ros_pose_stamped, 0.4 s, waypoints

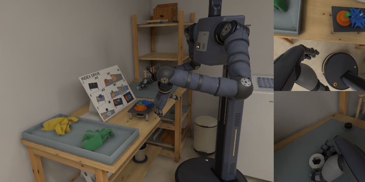R 412 -528 875, 72 -2 -70, -3 -100 0, 34, tips 15 13 124, 15 81 126, 6 43 74, -10 40 66, -22 39 59. L 424 264 999, -68 -35 -64, -73 27 63, 96, tips 15 12 123, 21 -106 124, 4 -106 125, -13 -107 122, -28 -104 102. Base. Camera 749 1161 1375, -17 -94 -30, -98 19 -5
right_pose: {position: {x: 0.4122, y: -0.5280, z: 0.8749}, orientation: {x: 0.921, y: -0.012, z: 0.390, w: 0.004}}
right_gripper: {position: 0.0344}
right_thumb: {thumb_x: 0.0150, thumb_y: 0.0126, thumb_z: 0.1244}
right_index: {index_x: 0.0150, index_y: 0.0806, index_z: 0.1256}
right_middle: {middle_x: 0.0060, middle_y: 0.0433, middle_z: 0.0740}
right_ring: {ring_x: -0.0101, ring_y: 0.0404, ring_z: 0.0658}
right_little: {little_x: -0.0218, little_y: 0.0392, little_z: 0.0593}
left_pose: {position: {x: 0.4244, y: 0.2644, z: 0.9990}, orientation: {x: 0.594, y: -0.684, z: -0.103, w: 0.410}}
left_gripper: {position: 0.0960}
left_thumb: {thumb_x: 0.0150, thumb_y: 0.0120, thumb_z: 0.1231}
left_index: {index_x: 0.0211, index_y: -0.1057, index_z: 0.1242}
left_middle: {middle_x: 0.0040, middle_y: -0.1062, middle_z: 0.1253}
left_ring: {ring_x: -0.0126, ring_y: -0.1069, ring_z: 0.1215}
left_little: {little_x: -0.0281, little_y: -0.1044, little_z: 0.1022}
base: {forward: 0.0000, left: 0.0000, turn_left: 0.000}

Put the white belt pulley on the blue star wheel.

right_pose: {position: {x: 0.4122, y: -0.5281, z: 0.8749}, orientation: {x: 0.921, y: -0.012, z: 0.390, w: 0.004}}
right_gripper: {position: 0.0242}
right_thumb: {thumb_x: 0.0150, thumb_y: 0.0193, thumb_z: 0.1244}
right_index: {index_x: 0.0151, index_y: 0.0725, index_z: 0.1256}
right_middle: {middle_x: 0.0061, middle_y: 0.0431, middle_z: 0.0746}
right_little: {little_x: -0.0213, little_y: 0.0391, little_z: 0.0588}
left_pose: {position: {x: 0.4244, y: 0.2644, z: 0.9988}, orientation: {x: 0.594, y: -0.684, z: -0.103, w: 0.410}}
base: {forward: 0.0003, left: 0.0000, turn_left: 0.000}
